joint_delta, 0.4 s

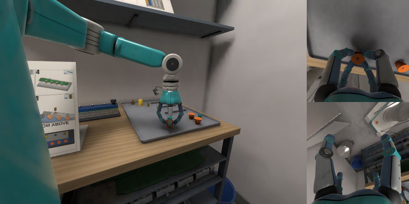R joints 86 54 -69 103 -83 92 158, 448 -180 1043, 0 0 -100, 0 100 0, 126, tips 0 -73 123, 72 0 123, 0 72 123, -72 0 123. L joints 74 72 -83 101 91 -72 -94, 461 356 921, 1 0 -100, 73 69 0, 27, tips 0 20 123, 20 0 123, 0 -20 122, -20 0 123. Torso joints 472. Base. Head 50 15. Camera 137 72 1115, 62 74 -26, 77 -64 0

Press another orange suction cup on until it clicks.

Rt500500500i500500500m500500500 L532521523511531455495485t500496499i493500497m500506498r507500497 B500500500
